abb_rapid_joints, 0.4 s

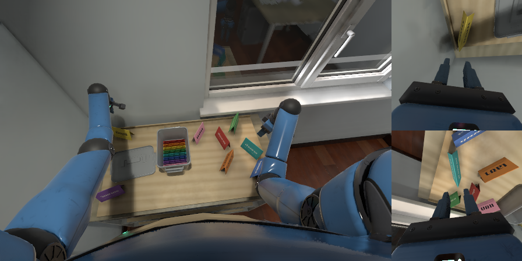R joints 29 17 96 9 -108 -61, 504 -413 244, 14 10 -99, -57 82 0, 34. L joints 12 46 46 -11 -76 58, 720 396 246, 22 24 -94, -92 38 -12, 34. Torso joints 845. Base. Camera 98 -9 958, 54 -7 -84, -13 -99 0
T_ROB_R: MoveAbsJ [29.1,17.2,95.8,9.2,-108.3,-60.8], vmax, fine, tool0;
T_ROB_R: g_MoveTo 33.6;
T_ROB_L: MoveAbsJ [12.0,45.7,46.3,-11.4,-76.3,57.5], vmax, fine, tool0;
T_ROB_L: g_MoveTo 34.4;
Set_torso [845.0];
Set_base [0.0,0.0,0.0];

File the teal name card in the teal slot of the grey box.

T_ROB_R: MoveAbsJ [29.1,17.3,96.0,9.2,-108.5,-60.8], vmax, fine, tool0;
T_ROB_L: MoveAbsJ [12.0,45.6,46.8,-11.3,-76.7,57.5], vmax, fine, tool0;
Set_torso [811.4];
Set_base [0.1,0.0,0.0];
